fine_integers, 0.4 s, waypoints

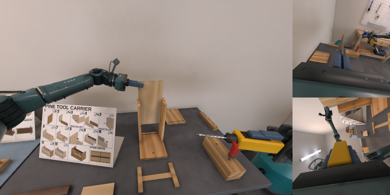R 377 -265 301, 1 100 0, 0 0 -100, 42. L 599 112 371, 25 -94 -23, -97 -26 0, 3. Base. Head 9 29. Camera 120 13 566, 87 13 -48, 15 -99 0
37670,-26494,30109,-15742,76,-23,4181,59884,11218,37117,15893,-12226,12572,347,0,0,0,1497,5005

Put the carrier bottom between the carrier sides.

37644,-26471,30185,-15725,74,-25,3200,59935,11241,36059,15894,-12236,12531,30,-11,-8,0,1503,5006
